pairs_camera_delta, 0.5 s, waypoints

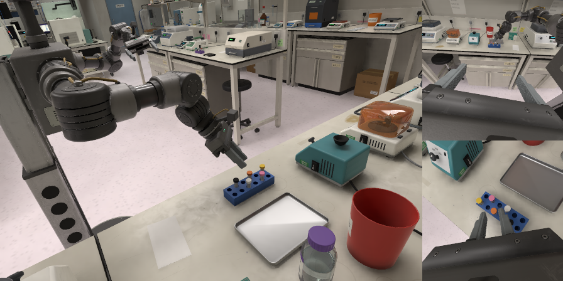R 91 59 737, 68 69 26, -17 49 -85, 27. L -310 -412 1183, 55 63 -55, -83 46 -31, 110. Camera 512, -10 -87 -48

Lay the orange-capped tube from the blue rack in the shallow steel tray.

R: position x=+18 y=+37 z=+18 | L: position x=+0 y=+0 z=+0
